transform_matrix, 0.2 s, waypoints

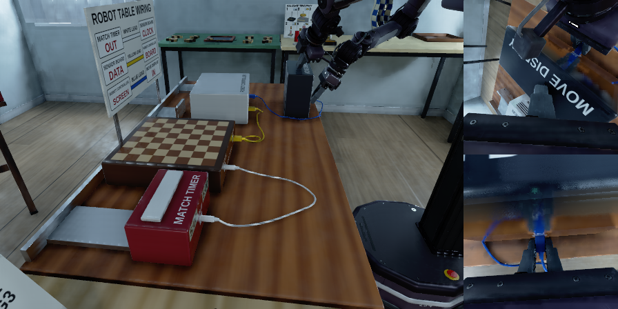R 475 -115 819, 50 0 -87, 1 -100 1, 14. L 541 -90 957, 26 -55 -79, -33 72 -61, 0. Base. Camera 630 1036 1216, 12 -86 -50, -99 -14 -1
right matrix: 0.865 0.008 0.501 0.475 0.009 -1.000 -0.001 -0.115 0.501 0.005 -0.865 0.819; gripper: 0.014
left matrix: -0.908 -0.329 0.259 0.541 -0.419 0.720 -0.553 -0.090 -0.005 -0.611 -0.792 0.957; gripper: 0.000
base: 0.000 0.000 0.000

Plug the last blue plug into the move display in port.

right matrix: 0.863 0.010 0.505 0.484 0.008 -1.000 0.005 -0.116 0.505 0.000 -0.863 0.817; gripper: 0.000
left matrix: -0.908 -0.340 0.245 0.539 -0.419 0.736 -0.531 -0.088 0.000 -0.585 -0.811 0.939
